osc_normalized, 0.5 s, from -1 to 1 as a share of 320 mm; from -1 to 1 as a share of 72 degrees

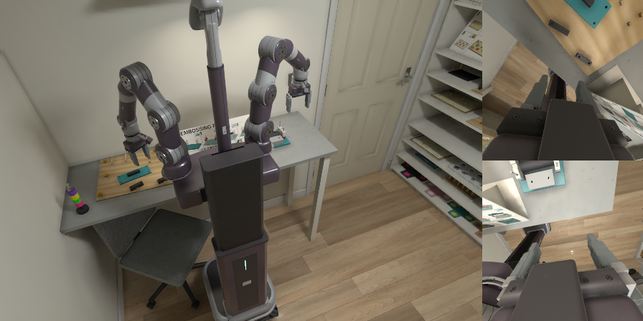R 231 -469 330, 0 0 -100, 0 -100 0, 94. L 267 332 227, 0 -1 -100, 57 -82 1, 57. Base. Camera -907 206 1094, 73 -23 -65, -34 -94 -5

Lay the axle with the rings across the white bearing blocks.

[-0.001, -0.005, -0.002, 0.000, 0.000, 0.000, -1.00, -0.001, -0.005, 0.002, 0.000, 0.000, 0.000, -0.22, 0.009, 0.033, 0.000]
